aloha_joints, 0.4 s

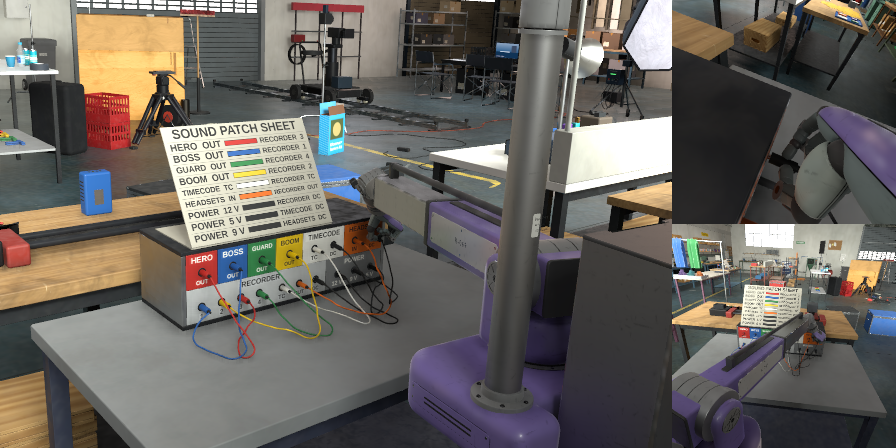R joints 13 88 290 -27 -63 88, 890 -260 131, 34 13 -93, 7 -99 -12, 0, tips 14 38 104, 19 57 103, 7 32 70, -8 29 64, -17 31 56. Torso joints 654. Base. Camera -720 887 751, 81 -51 -28, -52 -85 4
[0.232, 1.532, 0.290, -0.469, -1.101, 1.528, 0.00, 0.014, 0.038, 0.104, 0.019, 0.057, 0.103, 0.007, 0.032, 0.070, -0.008, 0.029, 0.064, -0.017, 0.031, 0.056, 0.654, 0.000, 0.000, 0.000]

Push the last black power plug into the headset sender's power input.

[0.226, 1.532, 0.299, -0.471, -1.103, 1.530, 0.00, 0.020, 0.056, 0.090, 0.024, 0.039, 0.090, 0.007, 0.032, 0.070, -0.008, 0.029, 0.063, -0.016, 0.031, 0.057, 0.654, 0.000, 0.000, 0.000]
